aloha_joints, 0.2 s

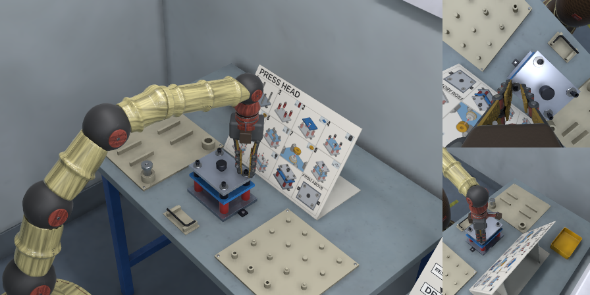R joints 16 23 16 66 0 75 133, 679 -183 127, -1 0 -100, -52 85 1, 21. Torso joints 49. Base. Camera -514 -1050 1470, 59 47 -65, 62 -79 -1
[0.278, 0.401, 0.284, 1.147, 0.002, 1.314, 2.316, 0.16, 0.049, 0.000, 0.000, 0.000]

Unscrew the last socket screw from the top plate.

[0.276, 0.397, 0.286, 1.151, 0.000, 1.307, 2.789, 0.06, 0.049, 0.000, 0.000, 0.000]
